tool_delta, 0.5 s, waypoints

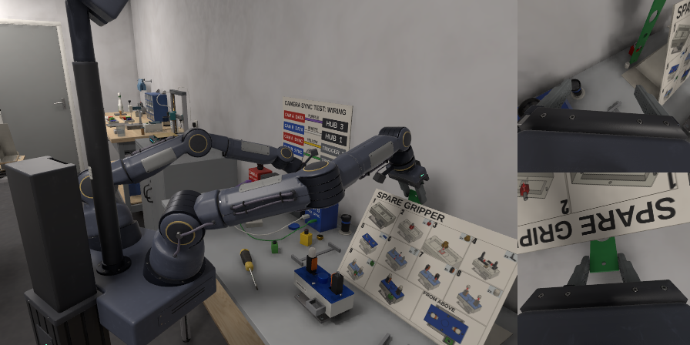R 484 380 964, 48 85 22, -41 -1 91, 48. L 265 443 1140, 81 57 -14, -18 0 -98, 110. Base. Camera 1497, 0 30 95, 100 0 0

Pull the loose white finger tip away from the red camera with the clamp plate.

R499532499497500495490 L500500500 B500500500
